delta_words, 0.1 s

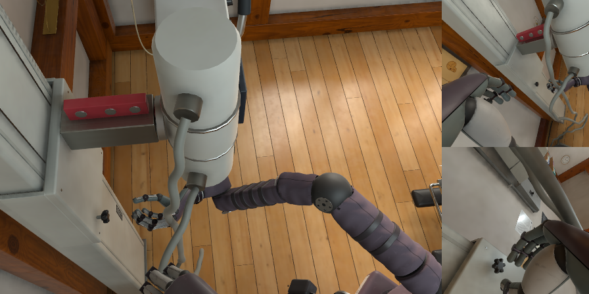R -220 1101 383, -95 -30 -1, 5 -14 -99, 28, tips 15 21 140, 22 63 140, 3 65 141, -13 66 136, -27 68 121. L -23 652 73, 0 100 0, 78 0 -63, 114, tips 15 24 137, 21 -109 141, 4 -109 140, -13 -110 136, -28 -111 118. Camera 2114, 1 89 46, 100 -1 0

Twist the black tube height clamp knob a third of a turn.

R left 15 up 12 near 14 tipaway 10 ccw 2 tipleft 4 open 30t500479500i499521501m501517500r501513500l500518500 L right 0
